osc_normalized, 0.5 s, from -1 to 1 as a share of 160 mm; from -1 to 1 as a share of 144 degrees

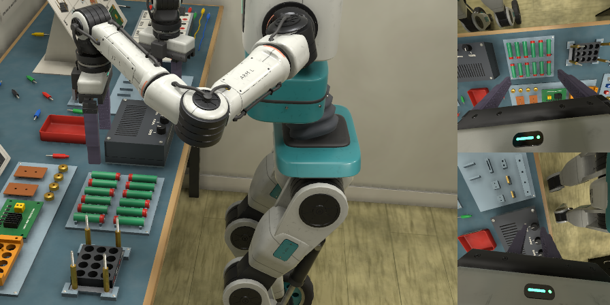R 323 6 109, 0 0 -100, -90 44 0, 36. L 434 315 166, -1 1 -100, 0 100 1, 128. Base. Camera 178 1660 984, -1 -85 -53, -100 -1 4

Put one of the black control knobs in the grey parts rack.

[0.000, 0.000, 0.000, 0.000, 0.000, 0.000, 0.44, 0.072, -0.071, -0.003, 0.000, 0.000, 0.000, -1.00, 0.000, 0.000, 0.000]
